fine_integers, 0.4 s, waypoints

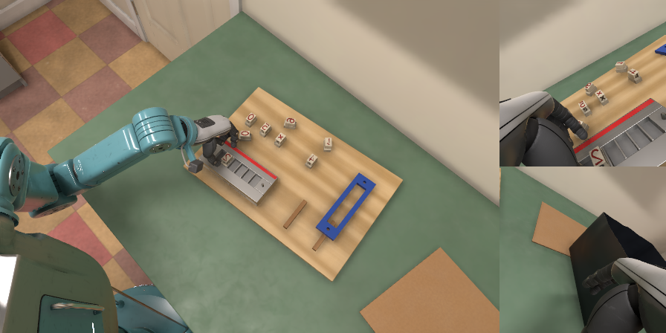R 465 -82 917, 0 0 -100, 100 0 0, 96, tips 15 -12 123, 21 106 124, 4 106 125. L 351 428 878, 17 -13 -98, -65 -76 -1, 28, tips 15 -16 124, 15 -73 126, 6 -44 74. Base. Camera 413 34 1655, -1 41 -91, 100 -4 -3
46513,-8178,91733,-22209,-22219,4,9600,1503,-1191,12311,2122,10562,12426,404,10615,12531,35122,42814,87812,28731,-10619,3222,2799,1471,-1553,12436,1494,-7347,12560,612,-4356,7386,0,0,0

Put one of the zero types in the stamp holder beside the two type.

46536,-8157,91724,-22209,-22219,8,9600,1501,-1189,12311,2123,10560,12426,403,10614,12531,40381,52732,88707,29352,-10895,442,2345,1500,-2001,12430,1473,-7332,12559,606,-4376,7329,2,2,0
